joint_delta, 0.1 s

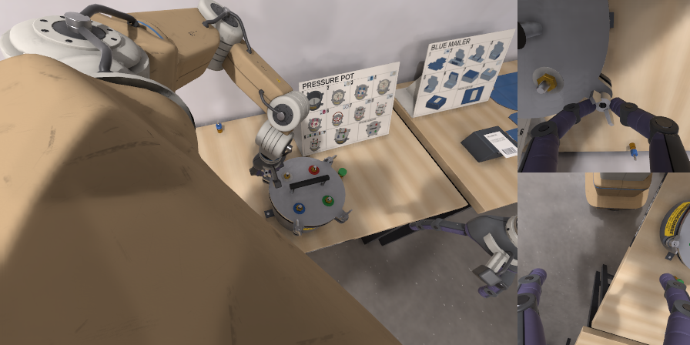R joints 93 5 -97 81 -84 4 76, 399 -93 343, 0 0 -100, 0 100 0, 126, tips 0 -74 146, 0 74 147. L joints 67 43 -108 112 -74 -36 141, 279 338 178, 7 19 -98, -95 32 -1, 14, tips 0 15 146, 0 -16 146. Torso joints 728. Base. Head 55 60. Camera 55 57 800, 28 41 -87, 82 -57 0

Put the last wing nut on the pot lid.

R499500499500501499500500 L498500500497504499495486t500496499i500507497 B500500500
